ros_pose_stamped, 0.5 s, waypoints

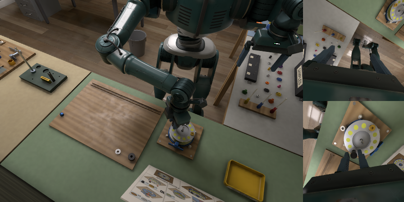R 465 -33 80, 0 0 -100, 87 50 0, 26. L 279 221 276, 0 0 -100, 0 -100 0, 110. Base. Camera 802 -73 681, -58 -10 -81, -19 98 2
right_pose: {position: {x: 0.4649, y: -0.0325, z: 0.0802}, orientation: {x: 0.499, y: 0.866, z: -0.001, w: 0.002}}
right_gripper: {position: 0.0262}
left_pose: {position: {x: 0.2786, y: 0.2215, z: 0.2765}, orientation: {x: -1.000, y: 0.000, z: 0.000, w: 0.000}}
left_gripper: {position: 0.1100}
base: {forward: 0.0000, left: 0.0000, turn_left: 0.000}

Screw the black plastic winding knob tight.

right_pose: {position: {x: 0.4648, y: -0.0324, z: 0.0802}, orientation: {x: -0.012, y: 1.000, z: 0.001, w: 0.002}}
left_pose: {position: {x: 0.2787, y: 0.2217, z: 0.2763}, orientation: {x: -1.000, y: 0.000, z: 0.000, w: 0.000}}
base: {forward: -0.0002, left: 0.0000, turn_left: 0.000}
